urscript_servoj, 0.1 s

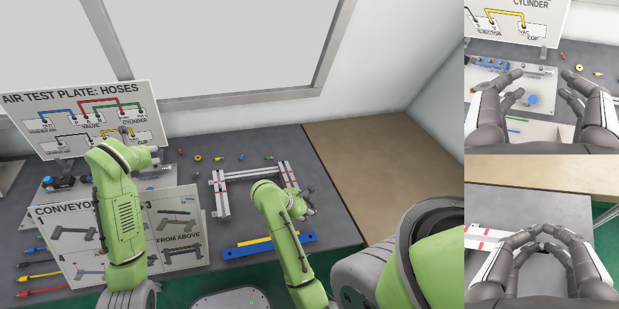R joints -9 -34 38 106 84 134 -62, 351 -334 73, 8 -70 -71, -99 -12 1, 0, tips 18 -4 146, 18 8 146, -18 11 147, -18 -10 147. L joints -4 -18 57 97 134 118 -123, 561 187 221, 64 5 -76, 8 -100 0, 60, tips 18 38 146, 18 -38 147, -18 -38 147, -18 38 147. Torso joints 722. Base. Camera 106 -16 743, 61 -13 -78, -20 -98 0
servoj([-0.1552, -0.5885, 0.6562, 1.8466, 1.4583, 2.3348, -1.0881]) # right
rq_move(255) # right
set_thumb([0.018, -0.004, 0.146]) # right
set_index([0.018, 0.008, 0.146]) # right
set_middle([-0.018, 0.011, 0.147]) # right
set_ring([-0.018, -0.010, 0.147]) # right
servoj([-0.0748, -0.3161, 0.9862, 1.7003, 2.3468, 2.0568, -2.1537]) # left
rq_move(134) # left
set_thumb([0.018, 0.038, 0.146]) # left
set_index([0.018, -0.038, 0.147]) # left
set_middle([-0.018, -0.038, 0.147]) # left
set_ring([-0.018, 0.038, 0.147]) # left
set_torso([0.722])
set_base([0.000, 0.000, 0.0000])

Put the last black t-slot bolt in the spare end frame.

servoj([-0.1512, -0.5612, 0.6564, 1.8237, 1.4644, 2.3262, -1.0933]) # right
set_thumb([0.018, -0.002, 0.145]) # right
set_index([0.018, 0.005, 0.145]) # right
set_middle([-0.018, 0.004, 0.144]) # right
set_ring([-0.018, -0.003, 0.144]) # right
rq_move(135) # left
set_base([0.000, 0.000, 0.0002])
